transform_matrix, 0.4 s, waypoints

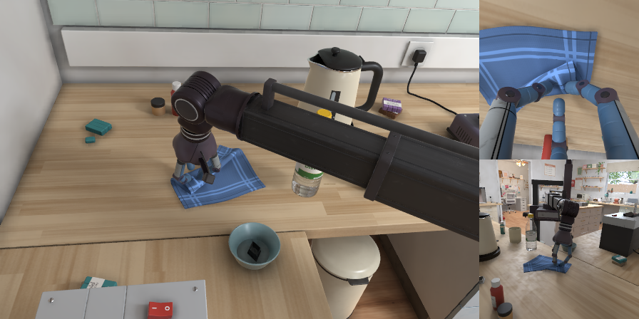R 915 89 35, 21 -16 -96, 86 51 10, 21, tips 0 -19 146, 16 9 147, -15 9 146. Camera 484 544 623, 42 -63 -66, -79 -61 7
matrix: -0.471 0.857 0.206 0.915 0.847 0.505 -0.164 0.089 -0.245 0.098 -0.965 0.035; gripper: 0.021; thumb: 0.000 -0.019 0.146; index: 0.016 0.009 0.147; middle: -0.015 0.009 0.146

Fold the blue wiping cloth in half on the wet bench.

matrix: -0.471 0.857 0.206 0.915 0.847 0.505 -0.163 0.089 -0.244 0.098 -0.965 0.047; gripper: 0.022; index: 0.017 0.010 0.147; middle: -0.016 0.009 0.146
